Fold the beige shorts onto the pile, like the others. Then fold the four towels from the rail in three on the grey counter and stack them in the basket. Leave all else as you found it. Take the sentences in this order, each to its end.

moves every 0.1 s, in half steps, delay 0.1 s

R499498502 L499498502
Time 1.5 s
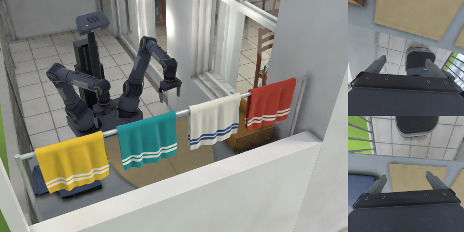C538 R410809633500600500582500557110e341752670 L494809691500600501418500443110e459753761

E497490
E490464
E481431
E474404
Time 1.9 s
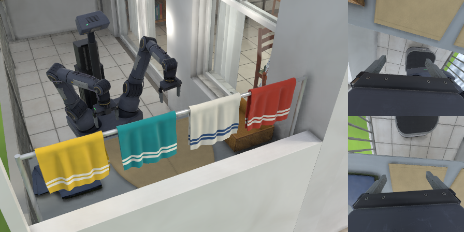C538 R410809633500600500582500557110e341752670 L494809691500600501418500443110e459753761

E471392
E474402
E481431
hold
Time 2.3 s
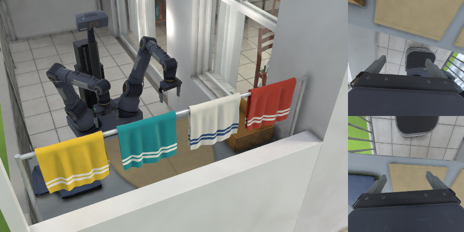C538 R410809633500600500582500557110e341752670 L494809691500600501418500443110e459753761

hold
hold
hold
hold
hold
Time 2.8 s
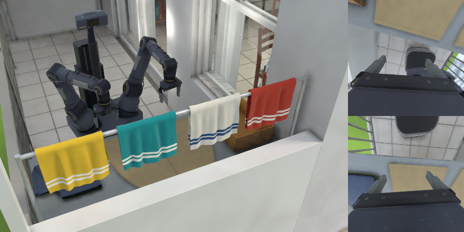C538 R410809633500600500582500557110e341752670 L494809691500600501418500443110e459753761

hold
R499496502 L499496502
R499490502e500490500 L499490502e500490500
R499482502e500480500 L497480501e500480500
R497474501e500472500 L497472501e500472500
R497466501e500466500 L499466502e501466498
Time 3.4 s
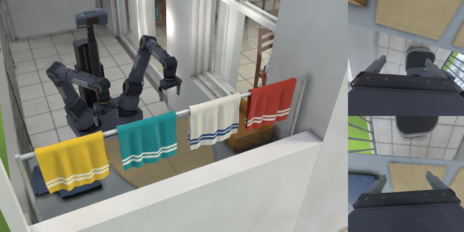C538 R409806633500600500582500557110e341749670 L494805691500600501418500443110e459749761

R499456502e501460498 L499458502e501460498
R499450502e501458498 L499452502e501458498
R497448501e503458499 L499448502e501458498
R498450499e502458501 L498450499e501458498
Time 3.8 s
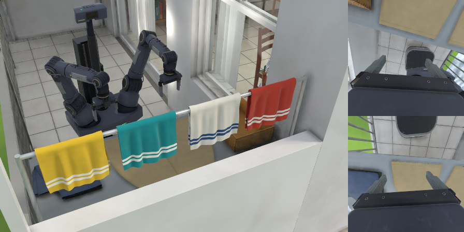C538 R409795633500600500582500557110e341740670 L494795692500600501418500443110e459740761

R499456502e501458498 L497456501e501458498
R499458502e501458498 L499456502e500458500
R499456502e500458500 L499454502e500458500
R499458502e500458500 L499458502e500458500
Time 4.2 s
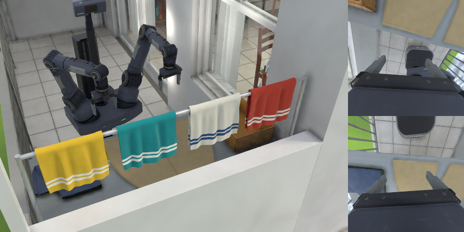C538 R409785633500600500582500557110e341730670 L494785691500600501418500443110e459731761

R499458502e500458500 L499458502e500458500
R497456501e500458500 L499456502e501458498
R497458501e500460500 L497458501e501460498
R499460502e500460500 L497460501e500460500
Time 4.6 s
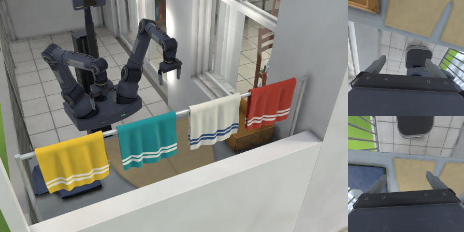C538 R409777633500600500582500557110e341724670 L494777691500600501418500443110e459724761

R499462502e500460500 L499462502e500460500
R499458502e500460500 L499458502e500458500
R499458502e500458500 L499456502e500458500
R499456502e500458500 L499456502e500458500
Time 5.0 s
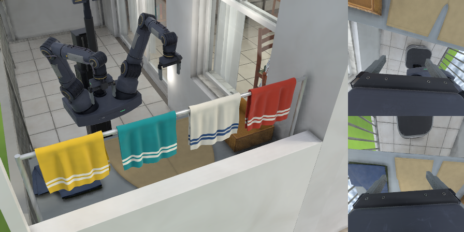C538 R410768633500600500582500557110e341712670 L494767691500600501418500443110e459713761

R497458501e500460500 L499460502e500458500
R497458501e500458500 L497458501e500458500
R497458501e500458500 L497456501e501458498
R499458502e501458498 L499456502e501458498
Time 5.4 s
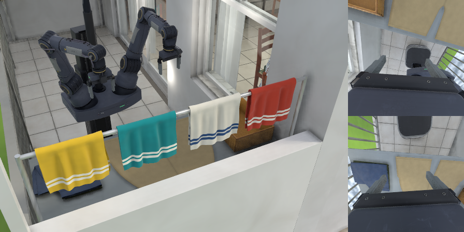C538 R409758633500600500582500557110e341703670 L494758691500600501418500443110e459704761

R499456502e501458498 L499456502e501458498
R499454502e502458501 L499456502e500458500
R499456502e502458501 L497456501e500458500
R499458502e500458500 L497458501e500458500
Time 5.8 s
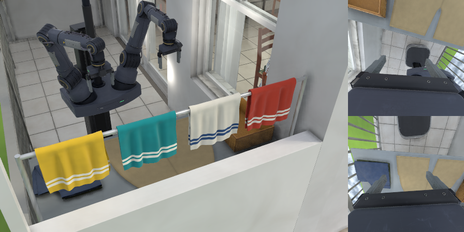C538 R410749633500600500582500557110e341694670 L494749691500600501418500443110e459694761

R497458501e501460498 L499458502e500458500
R497458501e500460500 L499458502e500460500
R499460502e500460500 L497460501e500458500
R498466504e500458500 L498466504e500458500
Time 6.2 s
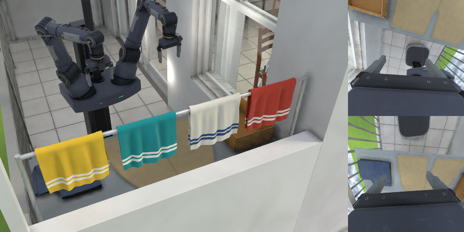C538 R409741632500600500582500557110e341687670 L494741691500600501418500443110e459688761

R499474502e500464500 L499474502e500464500
R499482502e500478500 L499482502e500478500
Re501492498 Le500492500
hold
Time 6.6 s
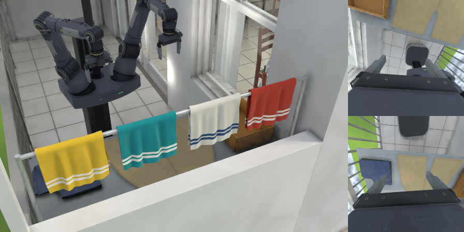C538 R410737633500600500582500557110e341680670 L495737691500600501418500443110e459680761

hold
hold
L497496501 B506500503
B517502509
B531503517
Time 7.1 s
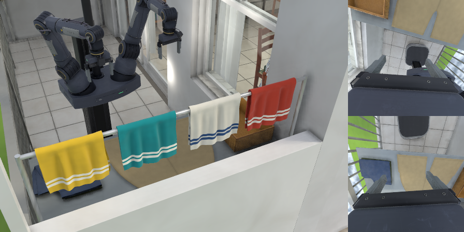C538 R412736631501600500581499558110e344680667 L496736691500600500418500442110e461680760

B543505524
B552506529
B558507532
B560506533
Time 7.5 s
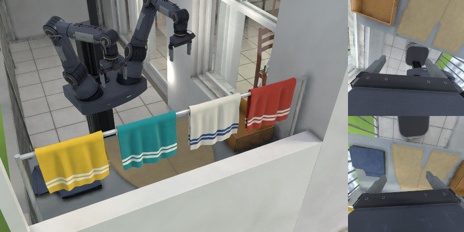C538 R437737618500600500576500565110e364680649 L515736684500600501424500435110e473680750

L498498503 B558506532
B553506530
B546505526
B535504519
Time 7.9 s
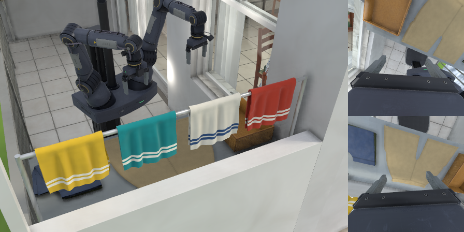C538 R463737606500600500570500571110e388680631 L535736679500600501430500429110e487680742

B522502512
hold
hold
hold
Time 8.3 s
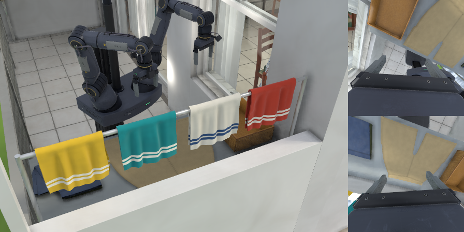C538 R469737604500600500569500573110e393680627 L540736679500600501431500427110e490680740

hold
hold
hold
hold
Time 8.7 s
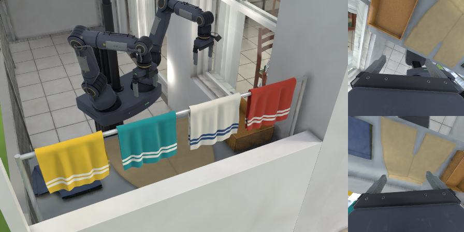C538 R469737604500600500569500573110e394680627 L540736678500600501431500427110e491680739

hold
E499512
E495538
E491572
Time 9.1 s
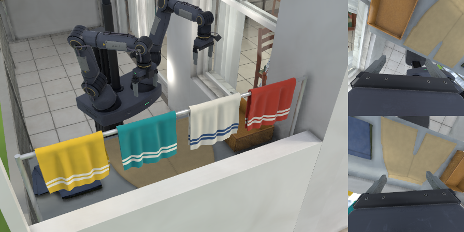C538 R469737604500600500569500573110e394680627 L540736679500600501431500427110e491680740

E486602
E484619
E484619
E486601
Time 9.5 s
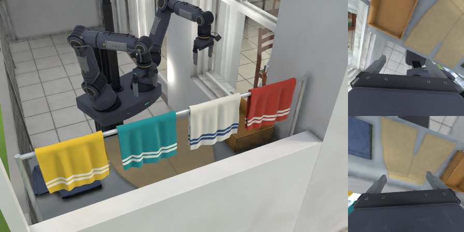C538 R469737604500600500569500573110e394680627 L540736679500600501431500427110e491680740

E491567
hold
hold
hold
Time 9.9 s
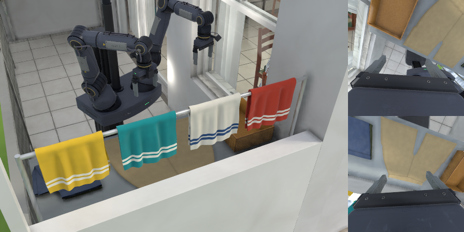C538 R469737604500600500569500573110e394680627 L540736679500600501431500427110e491680740

hold
hold
hold
R516514499495504497500 L492508501497504498497
R532528496490508493495 L484516501493508495493
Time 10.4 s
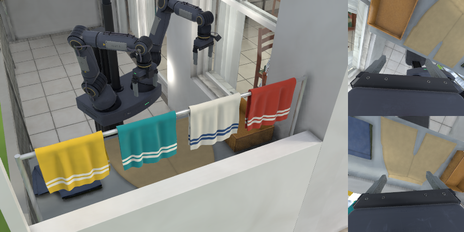C538 R469737603501600500569500572110e394680627 L540737678500600500431500428110e491680740

R542534495487510491500 L482520505492510494500
R546536493485510490491 L481522503490512493489
R549540493486512488500 L481526503489512492500
R550542491485512487496 L481530503489512492495
